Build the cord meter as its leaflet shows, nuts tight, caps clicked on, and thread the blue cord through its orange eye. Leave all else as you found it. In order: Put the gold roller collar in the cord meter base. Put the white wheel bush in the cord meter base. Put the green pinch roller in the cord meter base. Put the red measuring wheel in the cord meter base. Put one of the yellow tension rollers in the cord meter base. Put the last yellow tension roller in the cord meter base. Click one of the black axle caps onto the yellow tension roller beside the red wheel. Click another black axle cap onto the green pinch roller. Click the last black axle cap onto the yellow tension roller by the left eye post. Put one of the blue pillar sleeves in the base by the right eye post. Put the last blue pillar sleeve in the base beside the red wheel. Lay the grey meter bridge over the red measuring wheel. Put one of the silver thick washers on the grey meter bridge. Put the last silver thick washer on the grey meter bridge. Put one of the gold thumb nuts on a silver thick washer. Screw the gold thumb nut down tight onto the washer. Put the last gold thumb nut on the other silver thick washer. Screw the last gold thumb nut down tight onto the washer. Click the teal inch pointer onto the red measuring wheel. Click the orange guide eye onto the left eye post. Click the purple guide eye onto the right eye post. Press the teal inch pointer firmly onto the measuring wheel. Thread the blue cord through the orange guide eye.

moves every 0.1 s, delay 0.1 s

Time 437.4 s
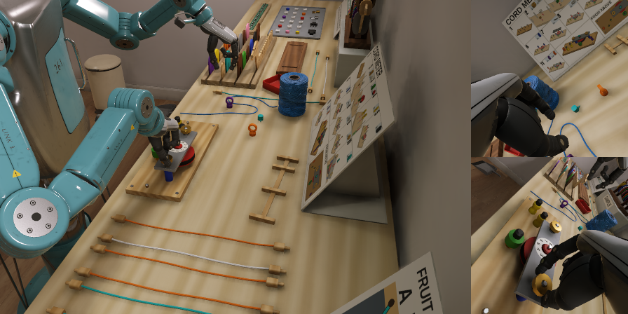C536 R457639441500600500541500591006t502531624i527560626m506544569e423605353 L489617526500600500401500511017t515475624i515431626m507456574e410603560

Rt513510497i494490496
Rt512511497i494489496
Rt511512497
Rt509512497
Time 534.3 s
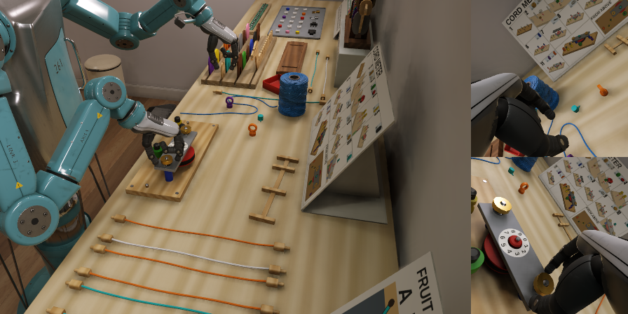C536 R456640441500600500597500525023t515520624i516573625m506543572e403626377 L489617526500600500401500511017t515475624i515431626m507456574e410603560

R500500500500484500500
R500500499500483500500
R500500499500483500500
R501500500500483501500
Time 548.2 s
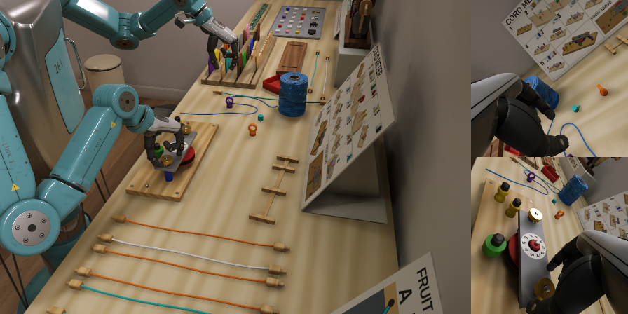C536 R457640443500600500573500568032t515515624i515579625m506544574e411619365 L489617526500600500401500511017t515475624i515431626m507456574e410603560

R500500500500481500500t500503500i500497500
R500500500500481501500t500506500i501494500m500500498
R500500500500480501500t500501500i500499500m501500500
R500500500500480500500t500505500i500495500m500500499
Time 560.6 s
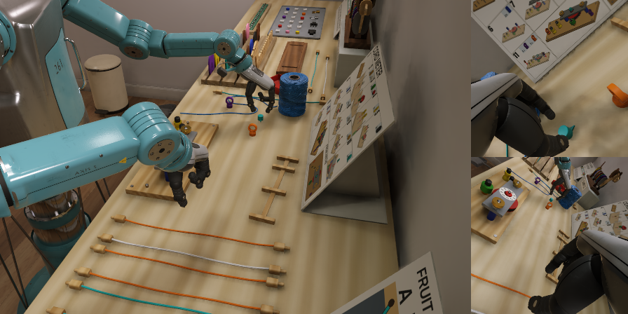C536 R478622391500600500546500589025t515519624i515575625m507543574e411568327 L517650520500600499401500516017t515476624i515431626m507456574e423603541

L500508500
L500508500
L500507500
L500506499
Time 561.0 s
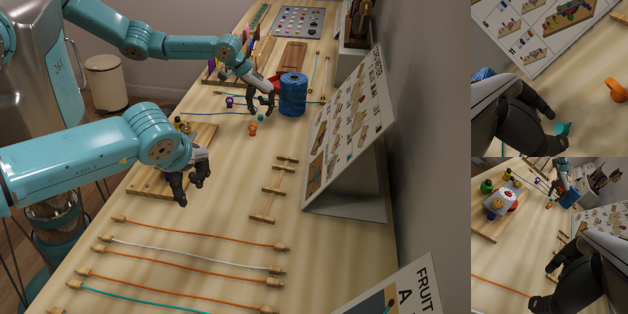C536 R478622391500600500546500589025t515519624i515575625m507543574e411568327 L517654521500600499401500516017t515476624i515431626m507456574e423603541

L500504499
L500503500
L500502501
hold
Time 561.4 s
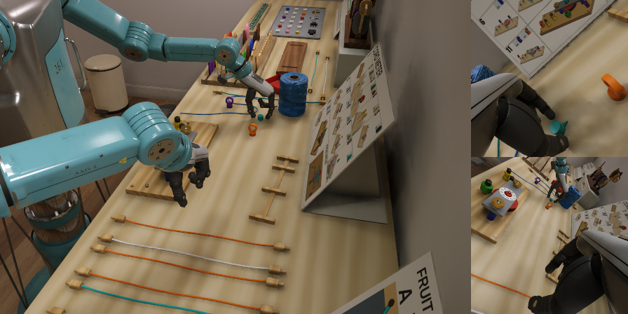C536 R478622391500600500546500589025t515519624i515575625m507543574e411568327 L517656520500600499401500516017t515476624i515431626m507456574e423604540

L500500500
hold
Lt500497500i500504500
Lt500495500i500506500
Li500507500
Lt500496500i501507500
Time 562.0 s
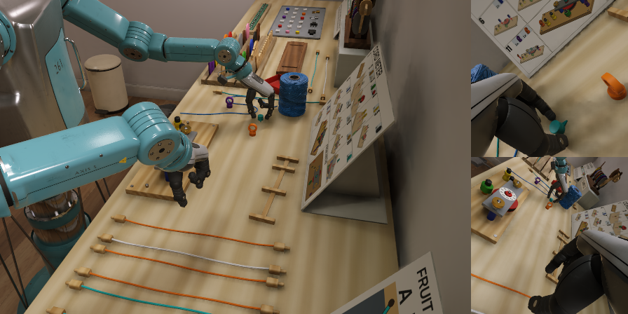C536 R478622391500600500546500589025t515519624i515575625m507543574e411568327 L517656520500600499401500516013t515473624i515434626m507456574e423604540

Lt500496500i501507500
Lt500496500i501507499
Lt500497499
Lt501490497i502511496m500500498
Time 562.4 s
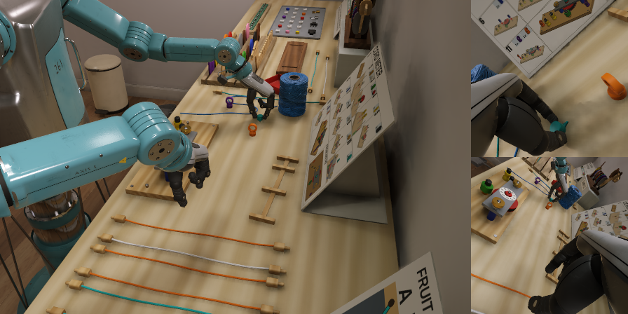C536 R478622391500600500546500589025t515519624i515575625m507543574e411568327 L517656520500600499401500516007t515470625i516441626m507456574e423604540

Lt502483494i503517493m500500497
Lt502482494i503518493m500500497
Lt501481494i502518493m500500497
Lm500500497
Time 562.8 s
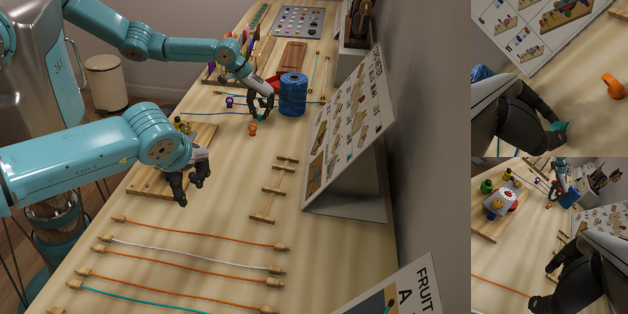C536 R478622391500600500546500589025t515519624i515575625m507543574e411568327 L517656520500600499401500516005t516469624i517442626m507456572e423604540

Lt502482494m500500497
Lm500500497
hold
Lm500500497
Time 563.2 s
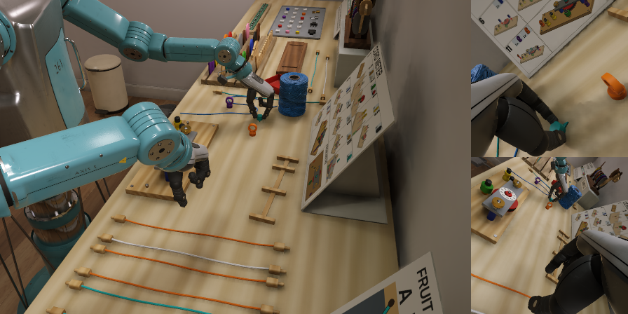C536 R478622391500600500546500589025t515519624i515575625m507543574e411568327 L517656520500600499401500516005t515469624i516442626m507456568e423604540

hold
Lm500500497
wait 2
L500499500
L500498500
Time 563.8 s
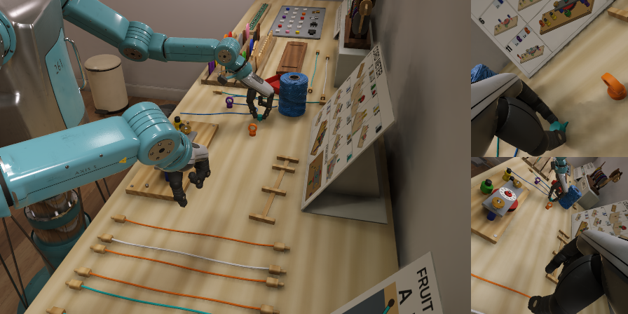C536 R478622391500600500546500589025t515519624i515575625m507543574e411568327 L517656520500600499401500516005t515469624i516442626m507456564e423604540

L500496500
L500495500
L500494500
L500494500
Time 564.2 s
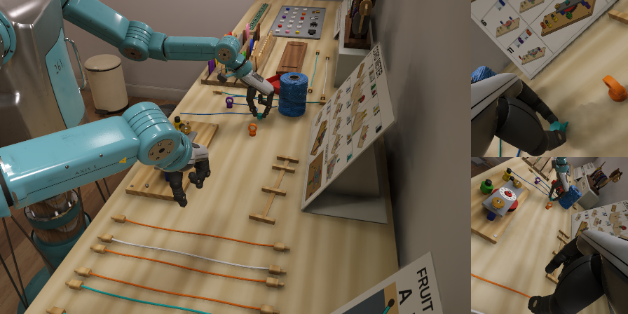C536 R478622391500600500546500589025t515519624i515575625m507543574e411568327 L517654520500600499401500516005t515469624i516442626m507456563e423604540

L500494500
L500494500
hold
hold
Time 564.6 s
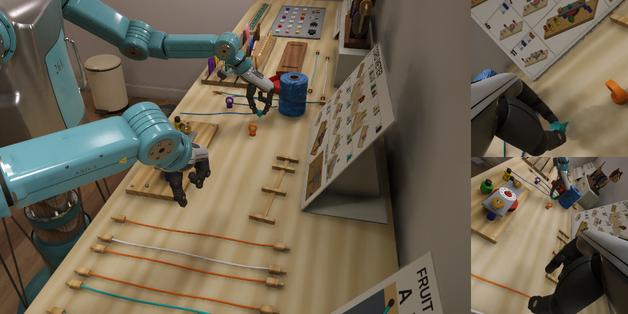C536 R478622391500600500546500589025t515519624i515575625m507543574e411568327 L517652520500600499401500516005t515469624i516442626m507456563e423603541

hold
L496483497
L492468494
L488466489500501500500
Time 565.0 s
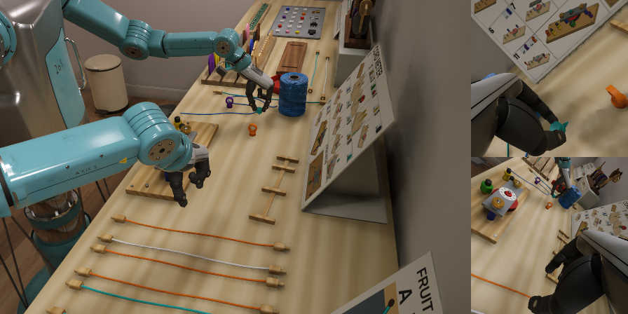C536 R478622391500600500546500589025t515519624i515575625m507543574e411568327 L516647519500600499401501516005t515469624i516442626m507456563e422603542

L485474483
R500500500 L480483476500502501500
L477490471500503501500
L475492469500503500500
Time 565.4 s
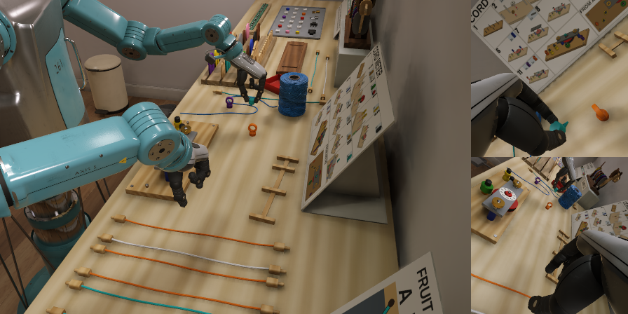C536 R478622391500600500546500589025t515519624i515575625m507543574e411568327 L510638513500600499402500517005t515469624i516442626m507456563e420604544

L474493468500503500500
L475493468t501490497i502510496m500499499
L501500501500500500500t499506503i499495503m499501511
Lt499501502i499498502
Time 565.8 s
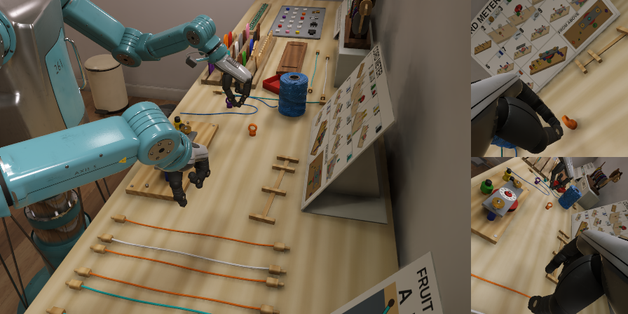C536 R478622391500600500546500589025t515519624i515575625m507543574e411568327 L499634498501600499402501521000t516461622i517451623m507455563e417609541

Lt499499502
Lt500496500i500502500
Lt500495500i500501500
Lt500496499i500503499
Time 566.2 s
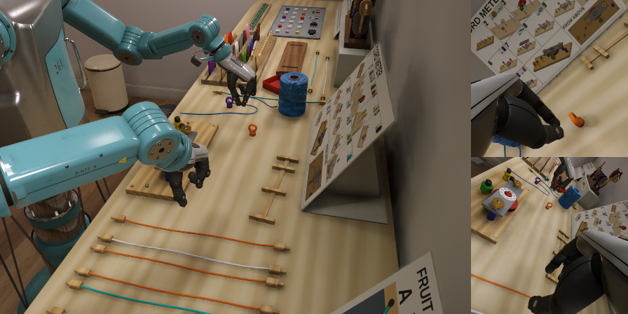C536 R478622391500600500546500589025t515519624i515575625m507543574e411568327 L502635503501600500402501521000t515461624i517448626m506457574e418608542

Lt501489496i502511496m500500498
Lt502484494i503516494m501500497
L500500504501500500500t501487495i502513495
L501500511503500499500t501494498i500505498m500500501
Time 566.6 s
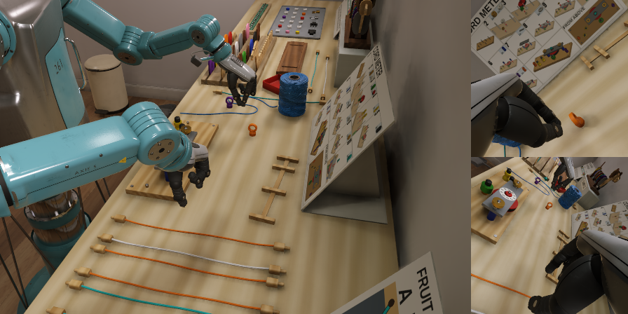C536 R478622391500600500546500589025t515519624i515575625m507543574e411568327 L502635503501600500402501521000t515459624i518450625m506457572e418608542

L501500519506500499500t500505500i498493500m500500502
L501499525509499498500t501503501i499493501m500500502
L501498529511499498500t500506500i499493500
L501498533512499498500t500504500i499495500
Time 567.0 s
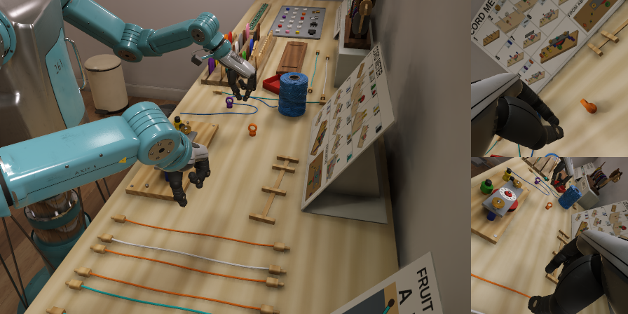C536 R478622391500600500546500589025t515519624i515575625m507543574e411568327 L503635512503599510402501520000t515462624i516444626m506457574e417607545

L502499535512500498500t500506500i499495500
L502499536512500498500t500503500
L502499536512499498500t500505500i499495500
L502499535512499497500t501508500i500492500
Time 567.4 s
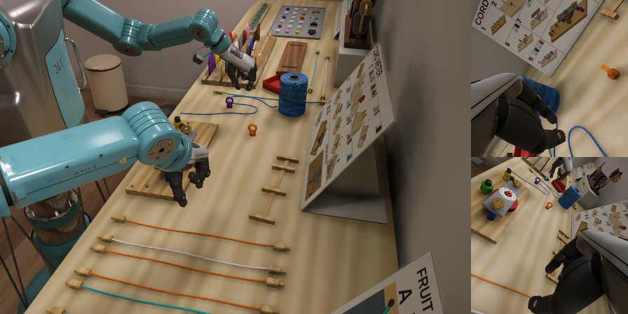C536 R478622391500600500546500589025t515519624i515575625m507543574e411568327 L503634526505597525402500520005t515467624i515439626m507457574e415605552

L502501535512499497500
L502505535511499498500t500505500
L503509534509499499500
L505513533507499499500
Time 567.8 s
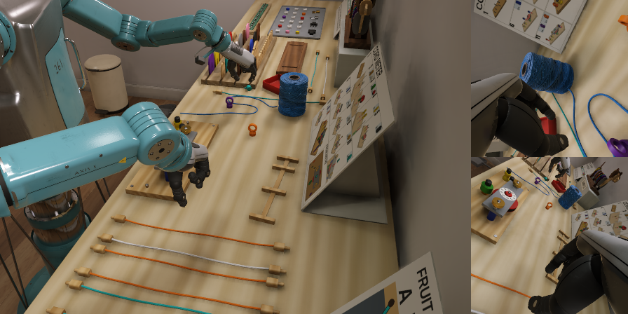C536 R478622391500600500546500589025t515519624i515575625m507543574e411568327 L504635543508590543402500518016t515475624i515431626m507457574e412603557

L505517532507499498500
L505519531507499498500
L504518529506499499500
L503515526505499499500
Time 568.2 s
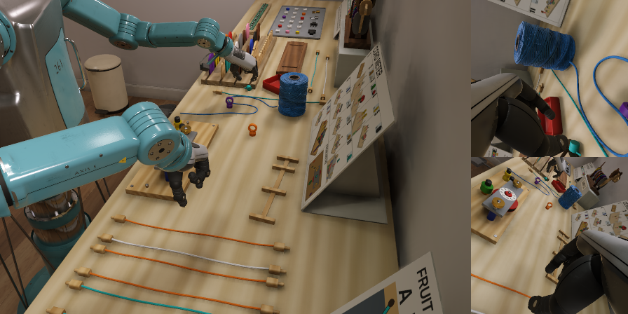C536 R478622391500600500546500589025t515519624i515575625m507543574e411568327 L506642557509585552401500516017t515475624i515431626m507457574e410603560

L503511519
L502507513502500499500
L501503507
L500502502501500500500
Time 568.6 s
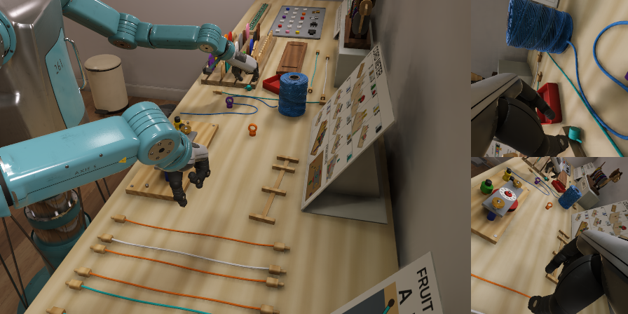C536 R478622391500600500546500589025t515519624i515575625m507543574e411568327 L507646565509583555401500516017t515475624i515431626m507457574e409603561

hold
hold
L501500500500497500500t500499500i500501499
L502501501500495500500t500497500i500504499
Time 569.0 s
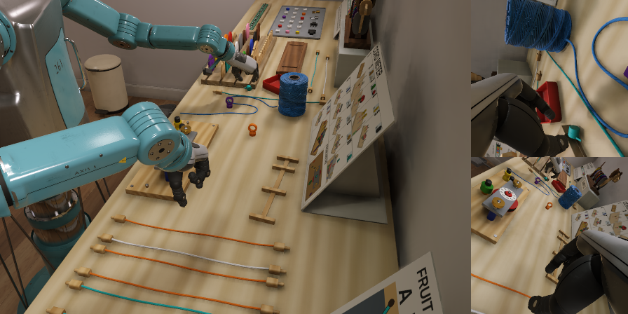C536 R478622391500600500546500589025t515519624i515575625m507543574e411568327 L507646565509582556401500516017t515475624i515431626m507457574e409603561

L503502502500492500500
L503502503500489500500t500493499i500507499m500500498
L503502503500487500500t500496500i500502500m500500501
L504502504500486500500t500497501i500502501
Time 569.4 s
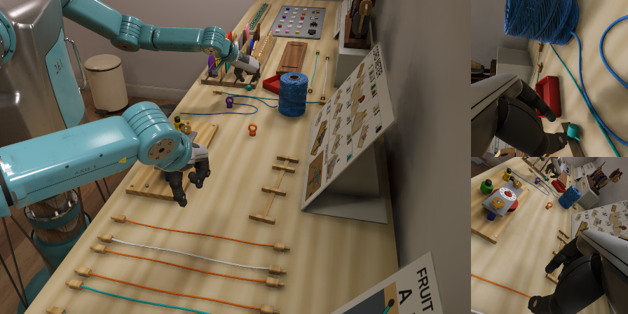C536 R478622391500600500546500589025t515519624i515575625m507543574e411568327 L508647566501583556400500502009t515470624i516437624m507457573e412603557

L504502504500486500500t500498501i500502501
L504503504500486500500t500496500i500503500
L503504504501487500500t500497499
L503504504501488500500t500492498i501507498m500500498
